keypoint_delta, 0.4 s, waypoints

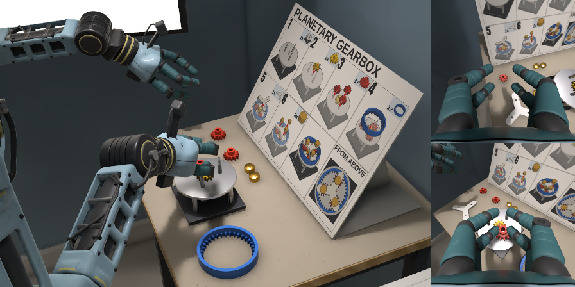R -70 627 818, 41 55 73, 88 0 -48, 10, tips 19 -13 131, 19 13 131, -19 13 131, -19 -14 131. L -100 614 1050, 79 61 9, 11 0 -99, 30, tips 19 23 131, 19 -23 131, -19 -23 131, -19 23 131. Base. Camera 763, -4 59 80, 100 7 0

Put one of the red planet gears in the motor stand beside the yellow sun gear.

R499514501498498501505498496t500499500i500500500m500494498r500507498 L500500500499500504500500496t500501499i500500500m500500500r500500500 B500500500
